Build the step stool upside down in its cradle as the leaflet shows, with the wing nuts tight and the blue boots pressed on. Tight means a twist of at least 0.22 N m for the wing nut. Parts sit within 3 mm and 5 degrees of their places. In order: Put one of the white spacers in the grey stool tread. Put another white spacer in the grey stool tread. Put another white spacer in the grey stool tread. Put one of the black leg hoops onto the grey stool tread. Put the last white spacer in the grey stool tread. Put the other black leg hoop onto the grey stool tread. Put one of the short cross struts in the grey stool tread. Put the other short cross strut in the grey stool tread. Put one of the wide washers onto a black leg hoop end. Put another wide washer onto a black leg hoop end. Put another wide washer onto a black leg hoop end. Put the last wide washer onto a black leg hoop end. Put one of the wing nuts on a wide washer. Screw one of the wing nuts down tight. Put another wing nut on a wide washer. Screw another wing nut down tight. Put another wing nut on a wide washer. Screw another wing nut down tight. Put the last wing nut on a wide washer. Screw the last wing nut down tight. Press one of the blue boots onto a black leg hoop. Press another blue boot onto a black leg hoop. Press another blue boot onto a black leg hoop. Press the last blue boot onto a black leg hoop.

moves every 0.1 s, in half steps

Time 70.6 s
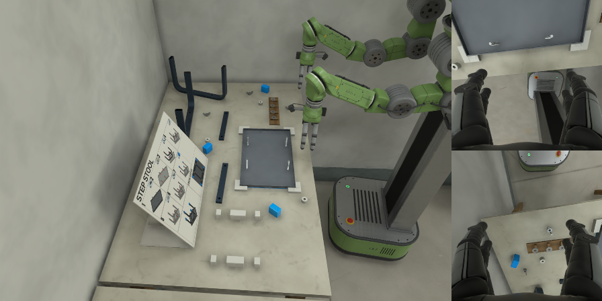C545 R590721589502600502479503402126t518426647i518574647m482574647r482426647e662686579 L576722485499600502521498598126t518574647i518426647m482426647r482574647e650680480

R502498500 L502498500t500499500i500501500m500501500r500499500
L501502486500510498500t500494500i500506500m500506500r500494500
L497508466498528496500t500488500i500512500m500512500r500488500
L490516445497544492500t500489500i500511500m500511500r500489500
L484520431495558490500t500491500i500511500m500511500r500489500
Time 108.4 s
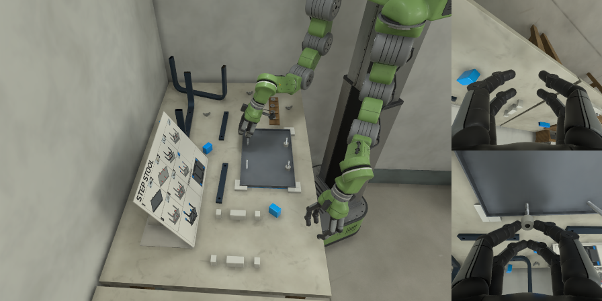C545 R512734510467594505491502400016t518486646i518518646m482506644r482494644e579703562 L566734388471594483548499413037t518527647i518473646m482474647r482527647e618701462

R502510504
R500510504
R500510502
R500512504
R502510504
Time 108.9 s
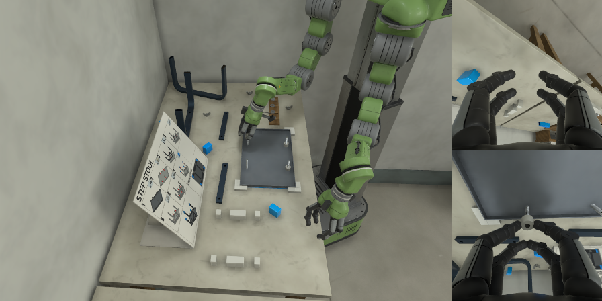C545 R512737510467594505491502400016t518486646i518518646m482506644r482494644e579704563 L566735388471594483548499413037t518527647i518473646m482474647r482527647e618701462

R500510504
R502510502
R502510502
R502510502
R502510502
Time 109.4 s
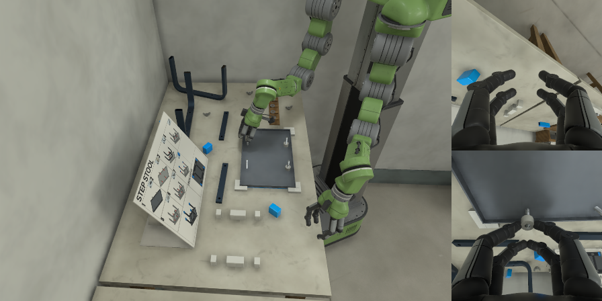C545 R512740510467594505490502400016t518486646i518518646m482506644r482494644e580705564 L566735388471594483548499413037t518527647i518473646m482474647r482527647e618701462

R502510502
R500510502
R500510502
R500508502
R500508504
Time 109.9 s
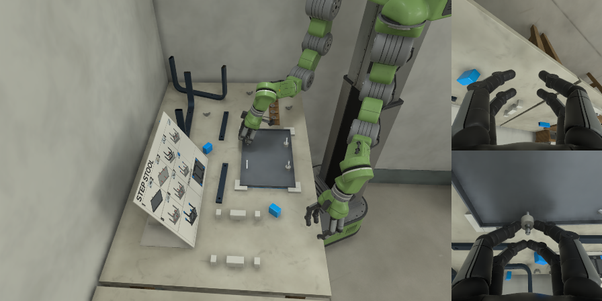C545 R512743510467594505491502400016t518486646i518518646m482506644r482494644e580706564 L566734388471594483548499413037t518527647i518473646m482474647r482527647e618701462

R500510504
R500510502
R500510502
R500510502
R502510502
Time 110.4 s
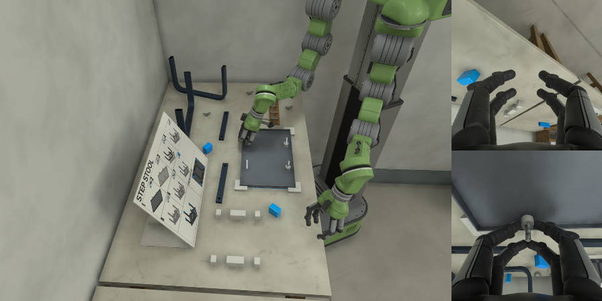C545 R512746510467594505491502400016t518486646i518518646m482506644r482494644e581707564 L566734388471594483548499413037t518527647i518473646m482474647r482527647e618701462

R502510502
R502510502
R502508502
hold
hold
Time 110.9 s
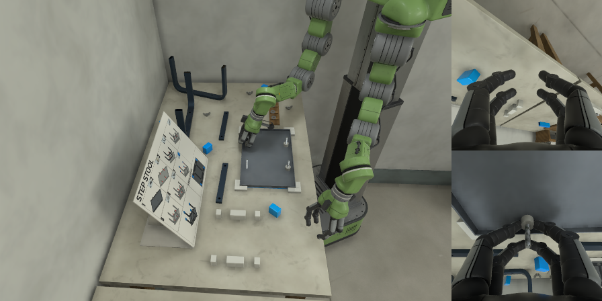C545 R512748509467594505491502400016t518486646i518518646m482506644r482494644e581707565 L566734388471594483548499413037t518527647i518473646m482474647r482527647e618701462

R500500504t500509497i500486495m500495497r500506497 L488490527502498498500t500497500i500502500m500502500r500497500
R500502504t500503499i500495498m500498499r500502499 L474482554504496494500t500497499i500503499m500504499r500495499
Rt500499500i500501500m500501500r500499500 L462474573503494492500t500493498i500509498m500510497r500490497
R500498504t500499500i500501500m500501500 L455470584505492490500t500499500i500501500m500502500r500498500
R498482502500498500500t500498500i500501500m500502500r500498500 L449472590507492489500i500499501m500498501r500502501
